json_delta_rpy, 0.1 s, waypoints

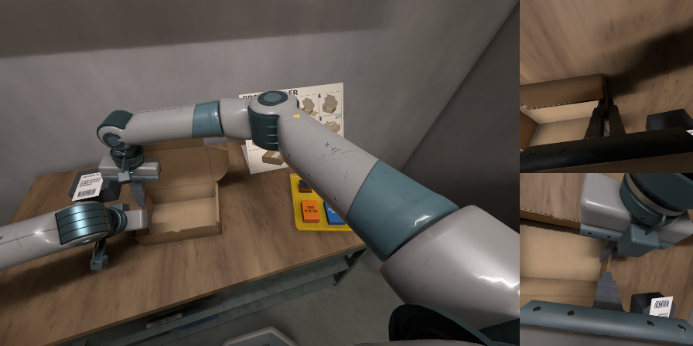R 584 242 948, 2 21 -98, 6 98 21, 0. L 547 250 891, 52 -4 -85, 7 100 0, 9. Base. Head -14 46. Camera 131 -18 1466, 67 -17 -72, -24 -97 0

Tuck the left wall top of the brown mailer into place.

{"right": {"position": {"x": 0.5, "y": 0.1, "z": -26.7}, "rotation": {"roll": -0.4, "pitch": 0.4, "yaw": 0.1}}, "left": {"position": {"x": -0.5, "y": -1.9, "z": -13.2}, "rotation": {"roll": -0.2, "pitch": 0.4, "yaw": 0.0}, "grip": 0.06}, "base": {"forward": -0.1, "left": -0.1, "turn_left": 0.0}, "head": {"pan": -0.8, "tilt": -1.0}}
